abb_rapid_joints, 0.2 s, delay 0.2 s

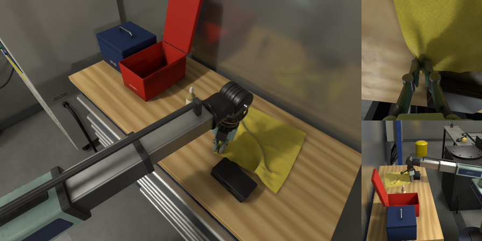R joints 13 95 141 161 -3 -100 -30, 768 -177 19, -9 -4 -100, 29 -96 1, 9. Torso joints 678. Base. Camera 393 -322 624, 48 42 -77, 69 -73 3
MoveAbsJ [12.9,95.5,141.3,160.7,-3.2,-100.2,-30.3], vmax, fine, tool0;
g_MoveTo 8.6;
Set_torso [678.1];
Set_base [0.0,0.0,0.0];

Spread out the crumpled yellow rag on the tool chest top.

MoveAbsJ [11.9,96.8,133.3,152.6,-1.1,-98.3,-25.0], vmax, fine, tool0;
